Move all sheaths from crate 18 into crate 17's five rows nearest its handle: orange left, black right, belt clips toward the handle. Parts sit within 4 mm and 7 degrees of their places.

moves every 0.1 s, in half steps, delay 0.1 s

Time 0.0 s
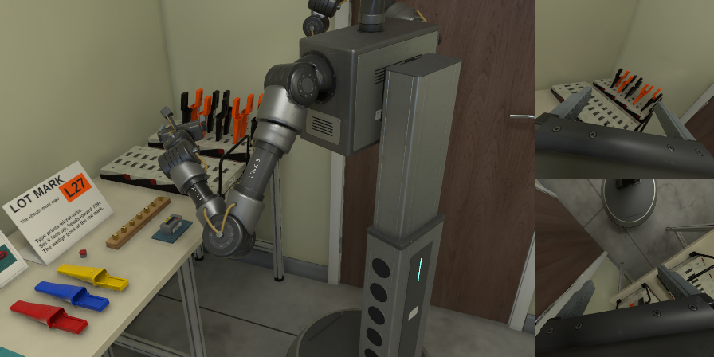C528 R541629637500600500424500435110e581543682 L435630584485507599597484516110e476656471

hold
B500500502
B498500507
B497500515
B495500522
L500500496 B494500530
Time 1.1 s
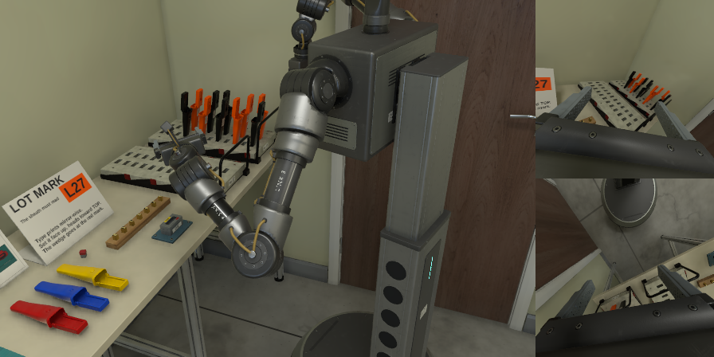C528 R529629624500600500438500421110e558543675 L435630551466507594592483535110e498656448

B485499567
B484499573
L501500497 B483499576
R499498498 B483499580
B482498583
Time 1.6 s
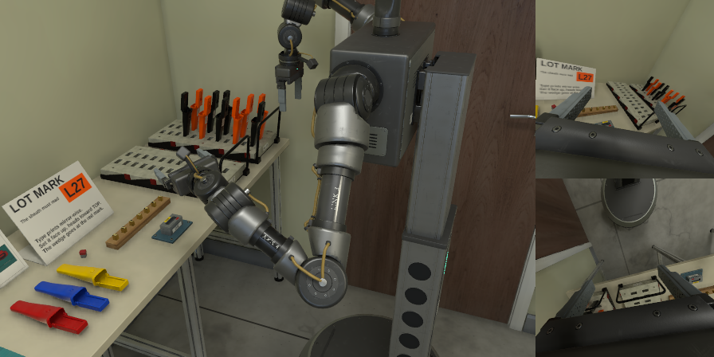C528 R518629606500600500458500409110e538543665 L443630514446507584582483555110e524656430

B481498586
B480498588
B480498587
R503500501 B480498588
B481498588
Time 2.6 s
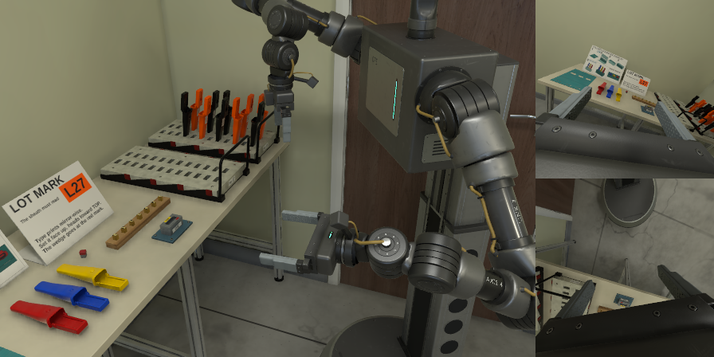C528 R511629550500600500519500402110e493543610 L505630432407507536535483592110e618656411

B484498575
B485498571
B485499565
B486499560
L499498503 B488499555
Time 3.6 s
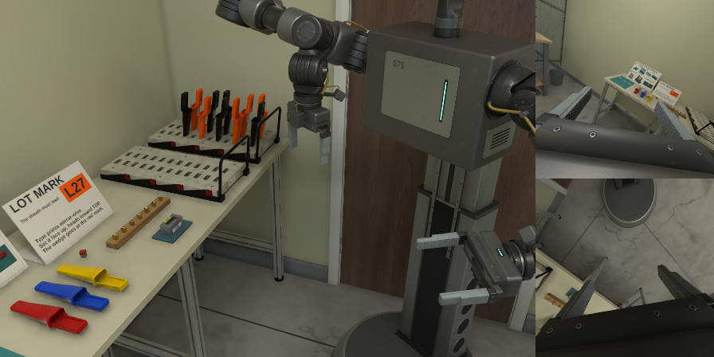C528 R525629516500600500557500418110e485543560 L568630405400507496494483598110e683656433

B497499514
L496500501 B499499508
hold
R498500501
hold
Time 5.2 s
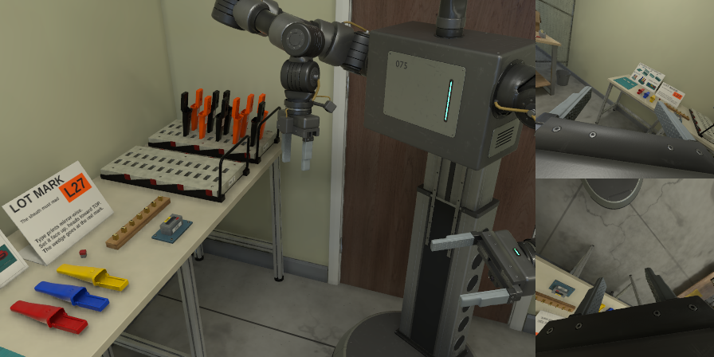C528 R510633507488596473551483416054e478550571 L573630404401507492491483598110e688656437

R375522494432568508500
R386516507432570502500
R394512526430570492500
R401508542429568485500
R407504563429568479500
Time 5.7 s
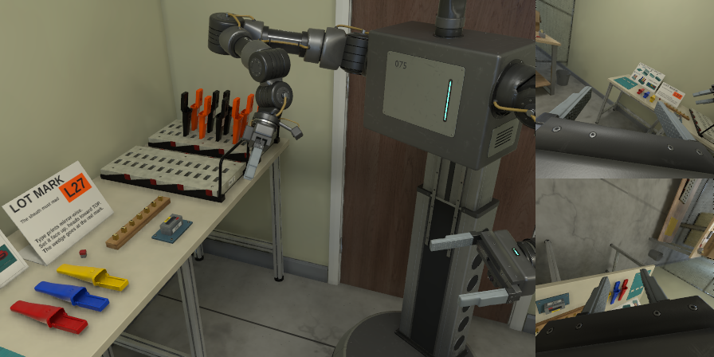C528 R484638506465574442508441420053e473570594 L573630404401507492491483598110e688656437

R417500579430566476500
R427494596430564472500
R437490612431560467500
R448484629434558464500
R459484639437556461500
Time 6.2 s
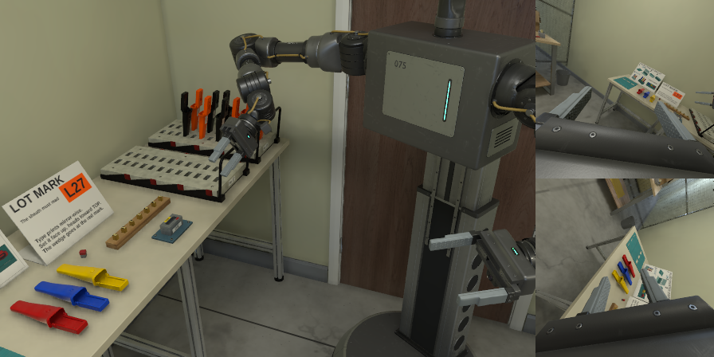C528 R465639526443548433458413473053e488592637 L573630404401507492491484598110e688656437

R472484645440552459500
R483488645448550461500
R491490648452550461500e602440577
R500492644458548461500e607438567
R505492647461548462500e613434560
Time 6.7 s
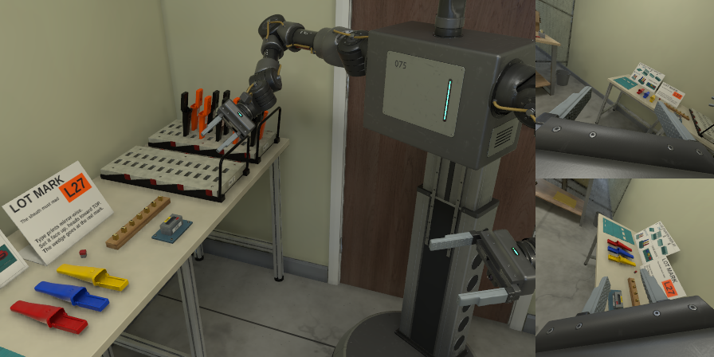C528 R458636564429541443432439541053e518579665 L573630404401507492491484598110e688656437

R511494646465548462500e611428546
R516498647471550464500e609430536
R520500647473552466500e601424522
R525504647476554467500
R529506648477556470500
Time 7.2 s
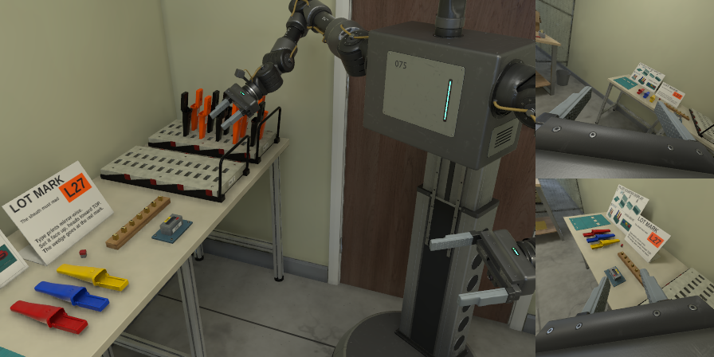C528 R460635597423550460442472577053e539566673 L573630404401507492491484598110e688656437

R531508647479560474500
R536512647481562475500
R539516646483564479500
R543520644483566483500
R546524641483568490500
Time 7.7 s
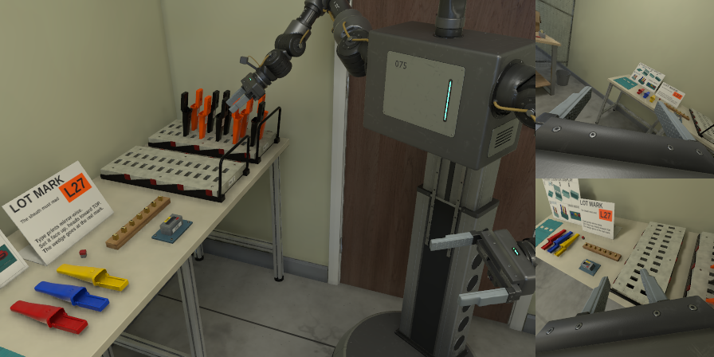C528 R468637633423563489484497599053e556548671 L573630404401507492491484598110e688656437

R550530641484566493500
R551538632493556494500
R553544625502542495500
R547544600509524494500
R540542579510512494500e520526511
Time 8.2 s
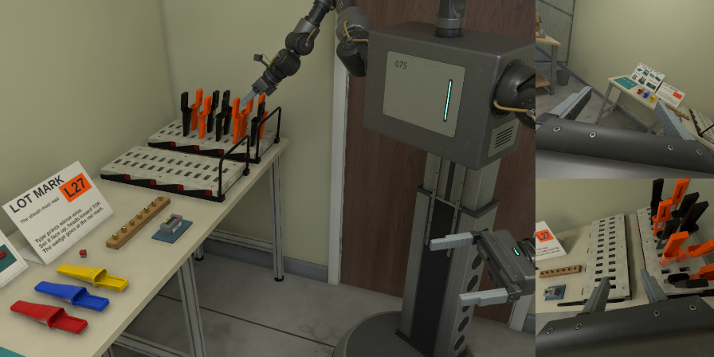C528 R480645666429568521533506594053e563545671 L573630404401507492491484598110e688656437

R529534551e515522509
R519524531503502497500e509518507
R510512513e506510504
hold
hold
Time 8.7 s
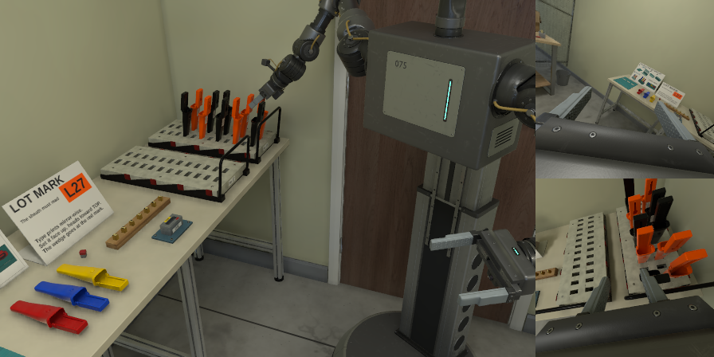C528 R487652679433569528538501592053e566550673 L573630404401507492491484598110e688656437

hold
R493514503502500499500
R487530505
R483540507
R484536509500500500460
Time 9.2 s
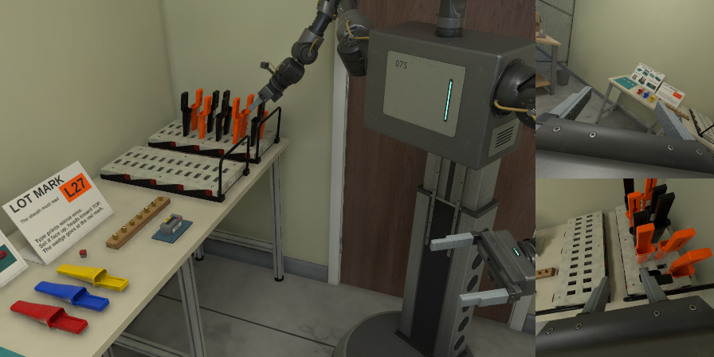C528 R485656680433569528539500592053e564553674 L573630404401507492491483598110e688656437

R489524504500500500460
R496508501500500500460
R500506500500500500460
R498506501498500501467
hold
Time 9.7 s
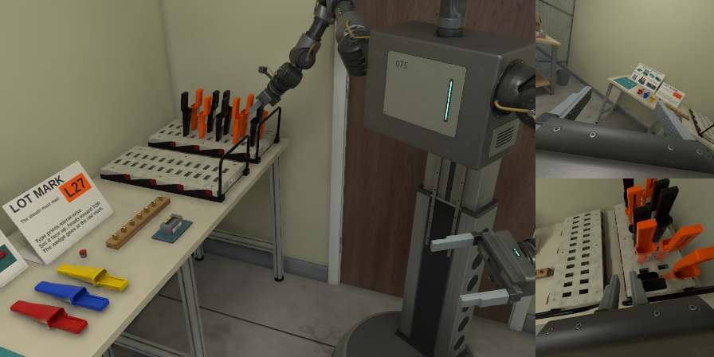C528 R484659681433569529539499592005e562557675 L573630404401507492491483598110e688656437

R497504499
hold
R500494500500500500500
R506480498
R507464497
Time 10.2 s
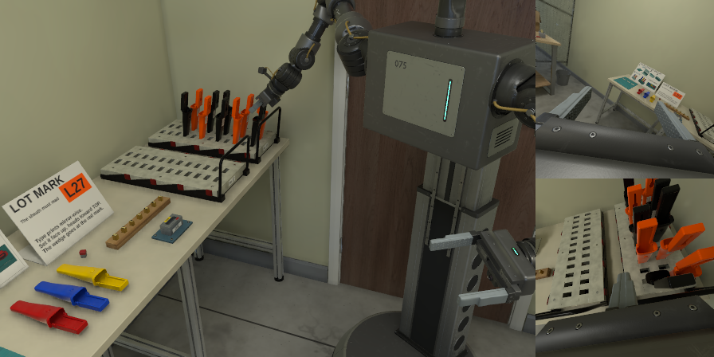C528 R483660681433569528539500592000e561557675 L573630404401507492491484598110e688656437

R509448496
R510440492
R503444480
R491456461
R471472434
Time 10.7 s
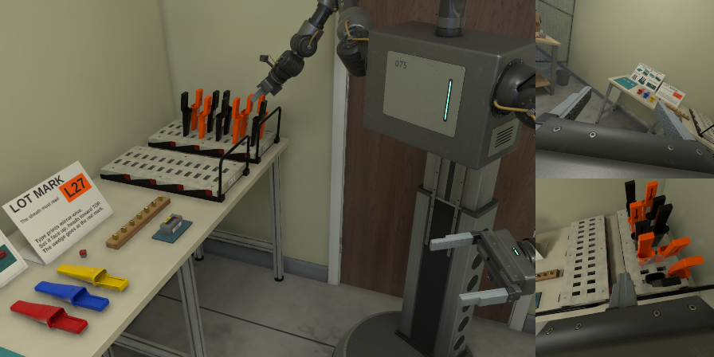C528 R485646676433569528539500592000e564545670 L573630404401507492491484598110e688656437

R455486410
R444498393
R440502388
R441502386
R444500389
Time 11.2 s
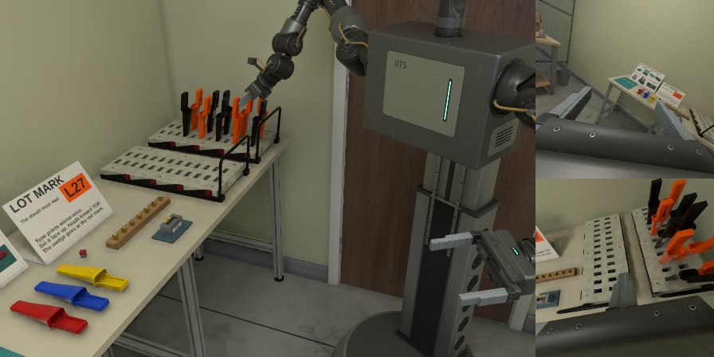C528 R474645655433569528539500592000e547542667 L573630404401507492491484598110e688656437

R449502395499500498500e364508447
R452500407e376518444
R456504418e386526442
R461508430e397530442
R472516447e419534455
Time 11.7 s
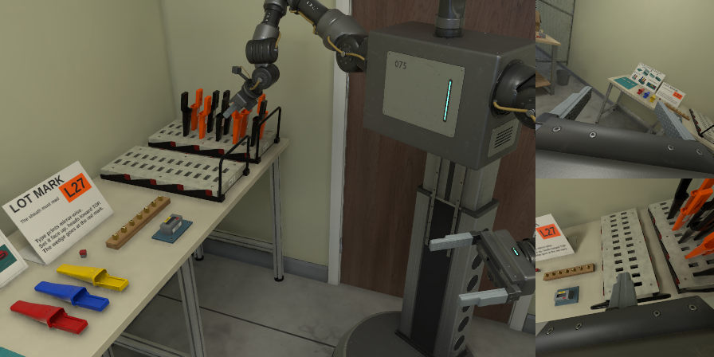C528 R462646630434570528538499592000e511546652 L573630404401507492491484598110e688656437

R483518468e448532473
R492516486e474524489
R497508497e493510499
hold
hold
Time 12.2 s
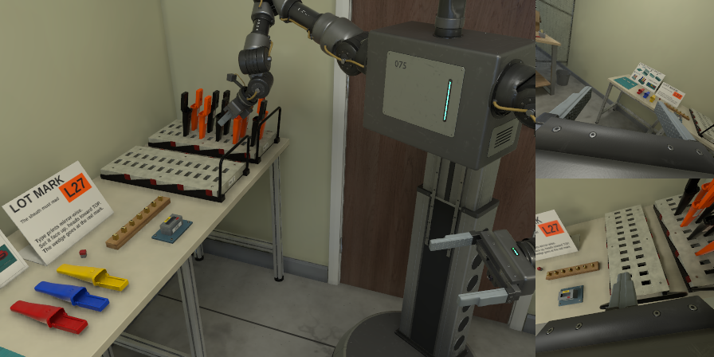C528 R459649626434570528539500592000e505551648 L573630404401507492491484598110e688656437

hold
hold
hold
R512500519500500500540
R524500538500500500540
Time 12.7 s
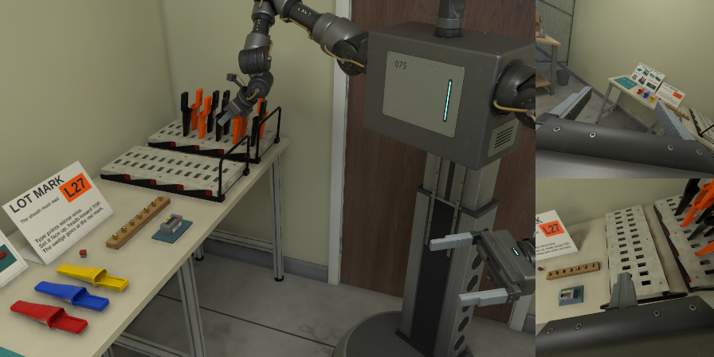C528 R459649626434570528538500592000e505551648 L573630404401507492491484598110e688656437

R535500555498500501540e574472546
R541500565496500501540e589462544
R543498573497500503530e594462542
R548496582e600466539
R554496592496498501500e609478540
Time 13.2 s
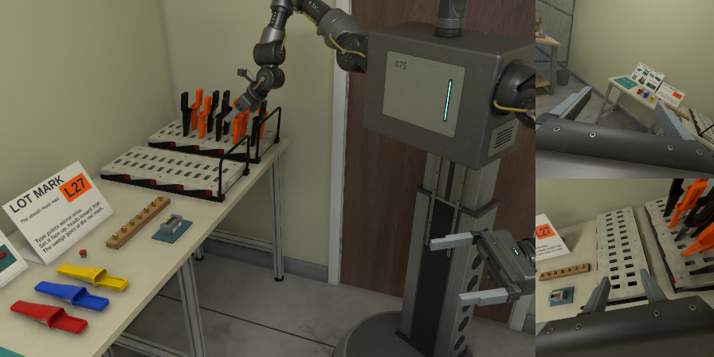C528 R469649642433569527539501592053e526543660 L573630404401507492491484598110e688656437

R562496605496498501500
R565496614495498504500
R569498619495500504500
R572498620494500502500
R570500616496500501500
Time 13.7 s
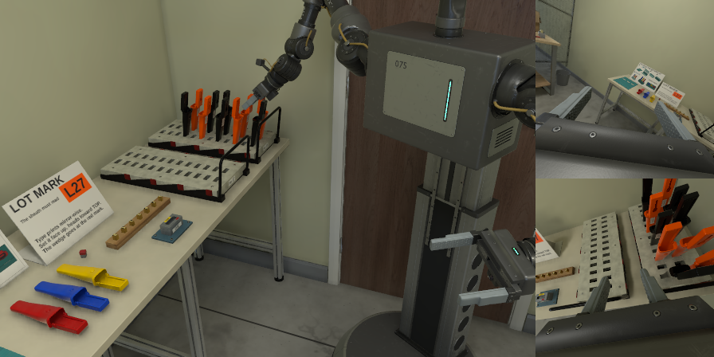C528 R483648667431568524538506592053e549541667 L573630404401507492491484598110e688656437

R567502613496500501500
R556506601496500501500
R545512590
R527516562498500501500
R511520539
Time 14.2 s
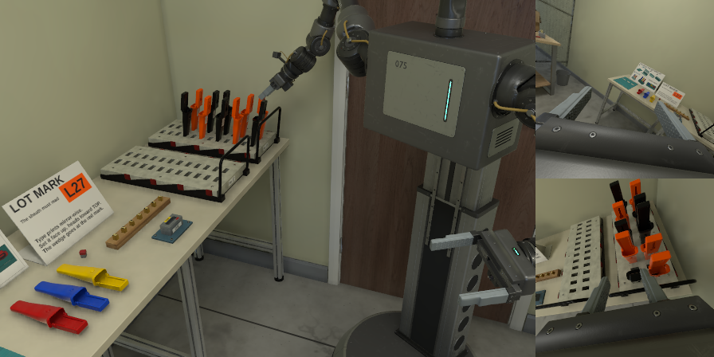C528 R497650693430568522537509592053e566544670 L573630404401507492491484598110e688656437

R500516517
R498510505
hold
hold
R500502500
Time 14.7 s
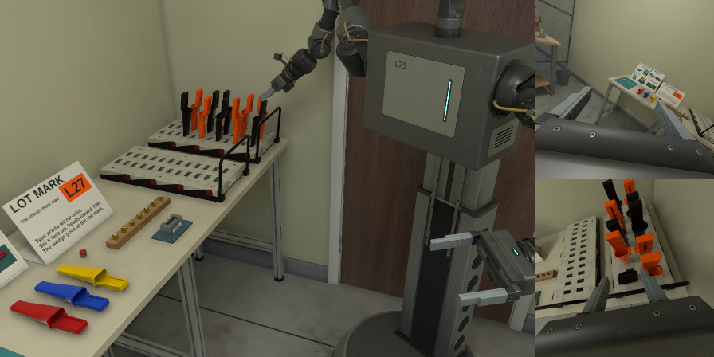C528 R497652696430568522537509592053e566546671 L573630404401507492491484598110e688656437

R496514501500502500500
R493530503
R487538505500502500500
R485536506
R489522504
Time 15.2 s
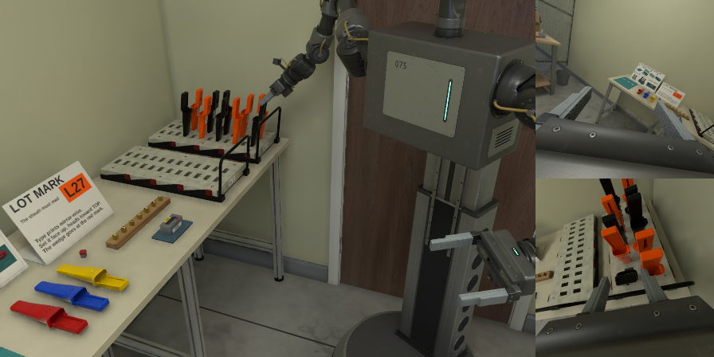C528 R495658696430568522539509592053e564550673 L573630404401507492491484598110e688656437

hold
R500500500
R502500499500500500460
R502500499500500500460
R500500500500500500460
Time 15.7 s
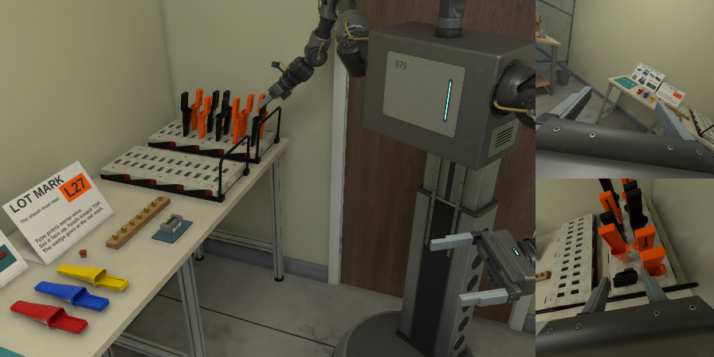C528 R494660697430568522539509592045e563553674 L573630404401507492491484598110e688656437

R500500500500500500460
R500500500500500500490
R500500500500500500490
R500500500500500500490
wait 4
R504480500
R509460501
R513440499
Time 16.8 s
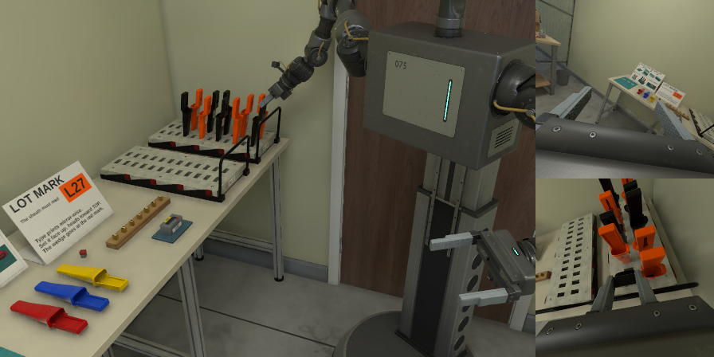C528 R495658697430568522539509592035e564550672 L573630404401507492491484598110e688656437

R511438496
R502444478
R487458456502500499500
R464476426
R449490404504500499500
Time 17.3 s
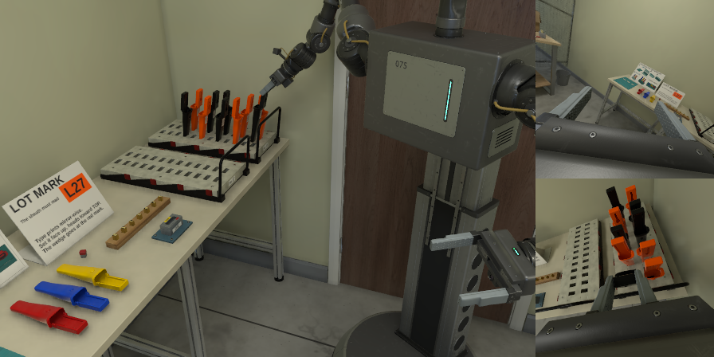C528 R496646693431568523539509592035e565540668 L573630404401507492491484598110e688656437

R439498386505500496500
R437500381505500496500
R436500379504502499500
R435500377504500499500
R438500383506500498500
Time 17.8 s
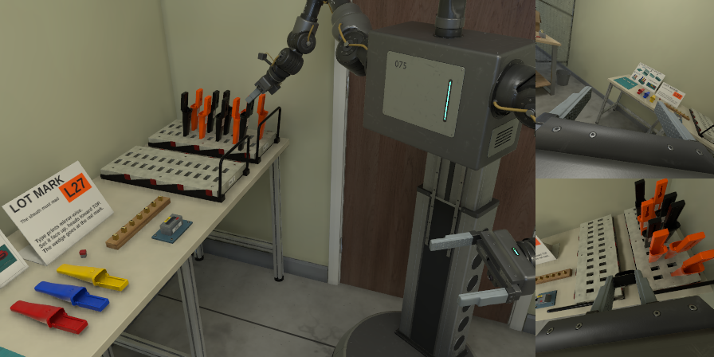C528 R480644663432569526540504592035e543536663 L573630404401507492491484598110e688656437

R442502394
R449506406504500499500
R459510424
R472516447
R484520470500502500500
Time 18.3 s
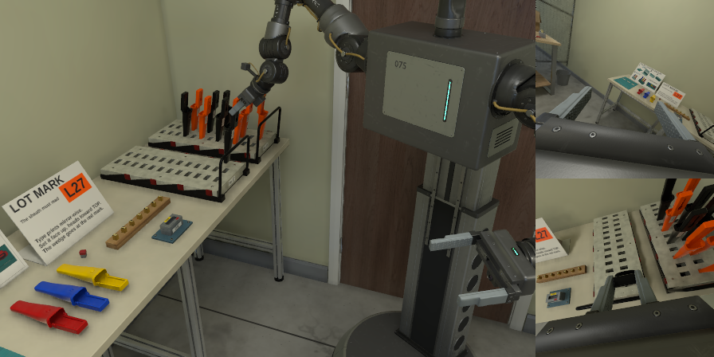C528 R468646640434569529540500592035e517537650 L573630404401507492491484598110e688656437

R494516490
R497506499500500500500
hold
hold
hold
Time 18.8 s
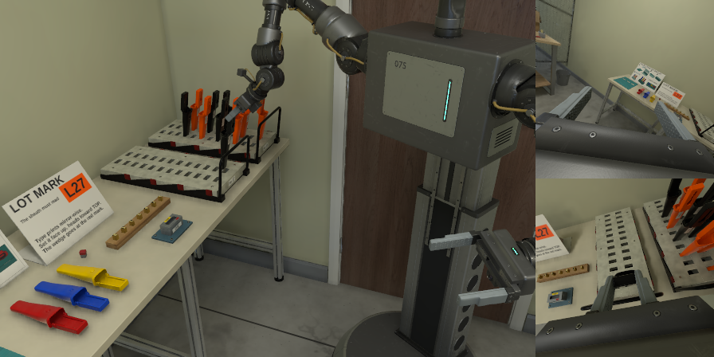C528 R467648638434569529540500592035e513538648 L573630404401507492491484598110e688656437

hold
R504506499500500500505
R507512497
R513518495
R513518495
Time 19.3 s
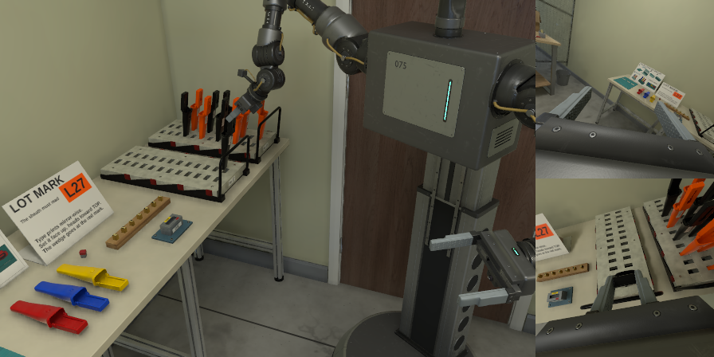C528 R468650637434569529540500592035e513540649 L573630404401507492491484598110e688656437

R509518496
R500518500
R494526502
R491532504
R491532504
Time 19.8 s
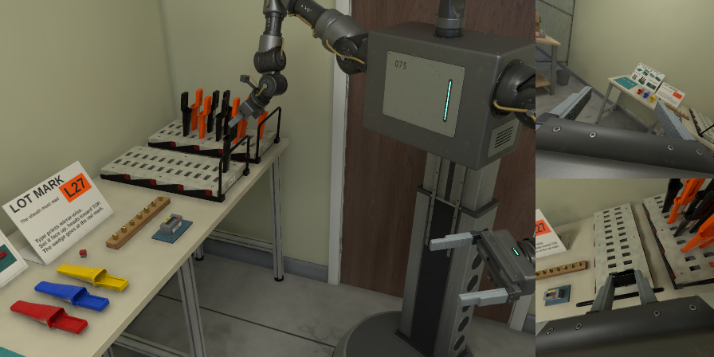C528 R468655637434569529540500592035e512548653 L573630404401507492491484598110e688656437

R493526503
R496514501
R500504500
hold
hold
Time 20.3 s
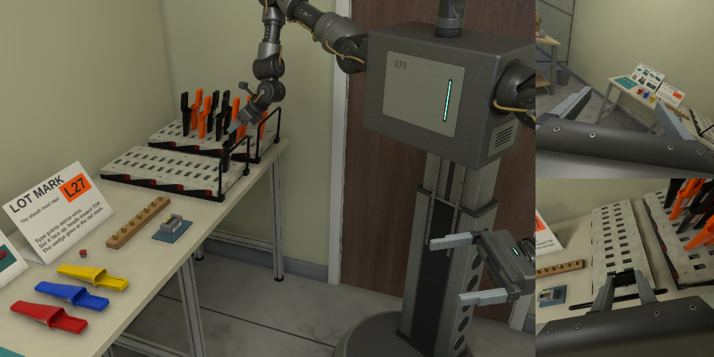C528 R467660638434569529540500592035e511552654 L573630404401507492491484598110e688656437

hold
R500500500500500500514
hold
hold
hold
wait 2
